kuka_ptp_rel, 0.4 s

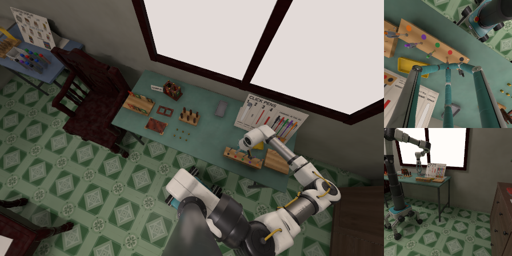R joints 71 32 -99 97 -110 74 142, 432 -51 910, 0 0 -100, -30 95 0, 1, tips 0 -7 199, 6 4 199, -6 4 199. Torso joints 540. Base. Head 39 69. Camera 19 28 2039, 28 23 -93, 63 -78 0

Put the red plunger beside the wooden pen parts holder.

PTP_REL {A1 0.03, A2 1.08, A3 0.03, A4 -0.02, A5 0.18, A6 -0.32, A7 -1.09}
GRIP(0.0)
